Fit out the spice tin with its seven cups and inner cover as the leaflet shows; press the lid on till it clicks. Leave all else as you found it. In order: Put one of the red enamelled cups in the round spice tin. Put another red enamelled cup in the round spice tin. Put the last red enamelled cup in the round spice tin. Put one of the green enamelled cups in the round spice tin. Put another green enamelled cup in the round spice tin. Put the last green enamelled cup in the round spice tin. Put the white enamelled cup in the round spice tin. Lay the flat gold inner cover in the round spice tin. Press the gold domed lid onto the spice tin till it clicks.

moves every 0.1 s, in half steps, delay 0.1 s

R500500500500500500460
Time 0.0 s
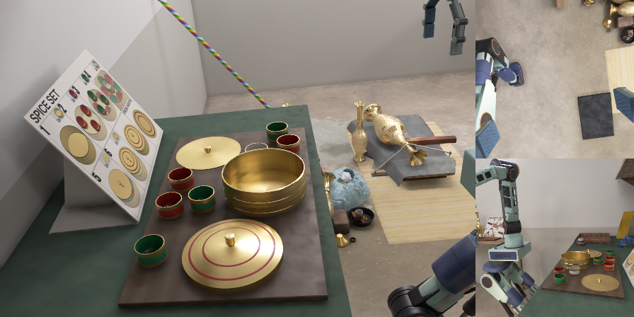C530 R613595533499600500494500600138e595497451

R490502494500500500460
R473506487500500500460
R446510474500500500460
R421516465500498500460
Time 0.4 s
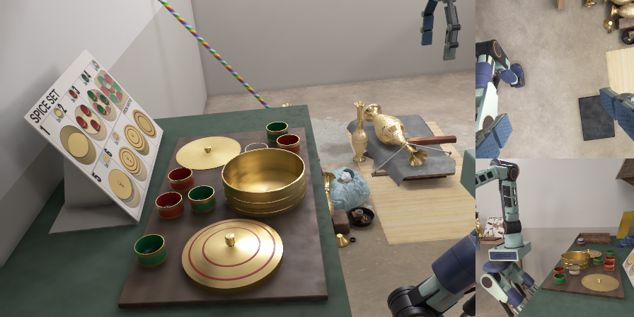C530 R609596531499600500494500600106e595497449

R405520456500496500460
R397522454500496500460
R397522454500496500460
R394522452499496502465
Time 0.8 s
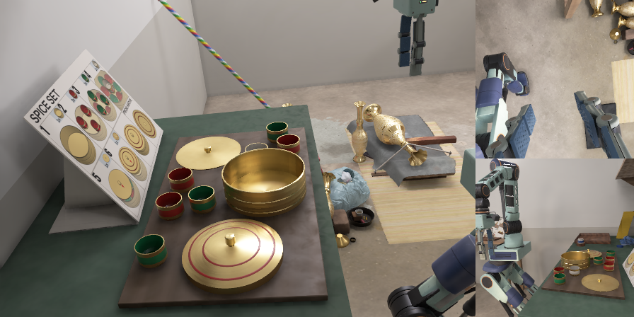C530 R585601520499600500491500600041e595495440

R395520450499494502500
R395520450
R395522450499496502500
R395522450499494502500
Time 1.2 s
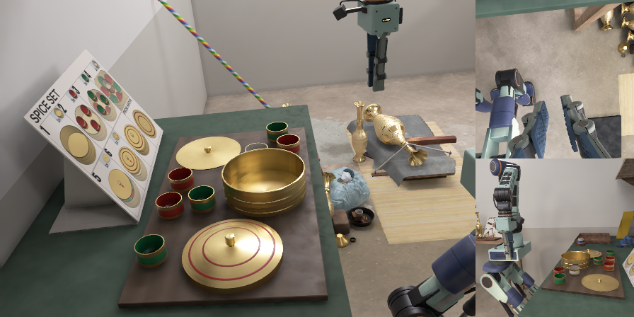C530 R562606510499600500488500599020e591495437

R397520451500494500500
R398520452500494500500
R398520452499494502500e451514489
R396520453
